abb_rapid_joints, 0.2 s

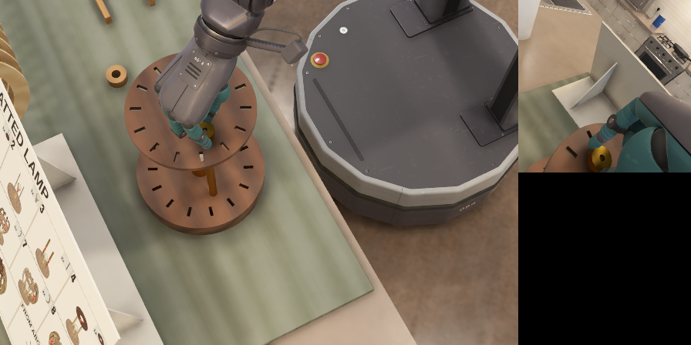R joints -26 108 153 -2 -72 7, 681 328 1172, -4 2 -100, 94 34 -3, 0, tips 2 36 123, 28 59 122, 6 35 81, -8 31 75, -18 32 65. Torso joints 680. Base. Camera 835 809 2163, -17 -37 -91, -90 44 -1
MoveAbsJ [-26.5,107.9,153.4,-2.1,-72.4,7.1], vmax, fine, tool0;
g_MoveTo 0.0;
Set_thumb [2.3,35.6,122.7];
Set_index [27.6,59.2,122.1];
Set_middle [6.3,35.5,80.8];
Set_ring [-8.2,30.7,74.8];
Set_little [-17.6,31.9,65.0];
Set_torso [680.2];
Set_base [0.0,0.0,0.0];

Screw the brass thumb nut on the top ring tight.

Set_thumb [14.3,44.6,120.7];
Set_index [23.0,50.0,119.9];
Set_middle [6.0,34.8,80.3];
Set_ring [-8.2,30.8,74.7];
Set_little [-17.5,31.9,65.2];
